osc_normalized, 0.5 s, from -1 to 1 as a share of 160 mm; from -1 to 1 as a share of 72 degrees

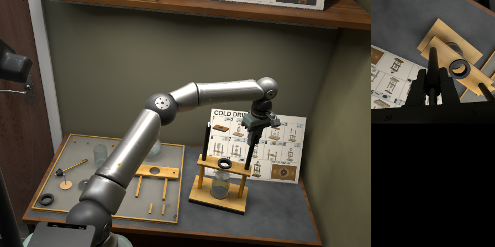R 488 -483 1105, 0 0 -100, -51 86 0, 17. Base. Camera -553 -210 1910, 81 -2 -59, 4 -100 8

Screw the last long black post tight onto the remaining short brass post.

[0.004, 0.000, -0.001, 0.005, -0.002, -0.709, 0.99, 0.000, 0.000, 0.000]
